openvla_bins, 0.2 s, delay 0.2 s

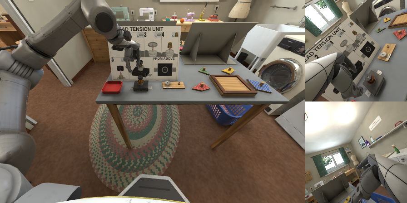R 581 -61 161, -37 -46 81, 80 -60 2, 71, tips 9 -10 133, 17 108 136, 7 47 80, -11 44 71. L -93 -175 508, 0 70 72, -43 65 -63, 30, tips 13 -18 134, 16 -83 135, 6 -46 81, -11 -43 71. Base. Head 5 46. Camera 1180, 0 -69 -72

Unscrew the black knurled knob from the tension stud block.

128 128 128 128 128 128 176 128 128 128 128 128 128 128 128 128 128 128 128 133 133 133 128 128 128 66 129 125 128 128 131 128 128 128 128 128 128 128 128 128 128 128 128
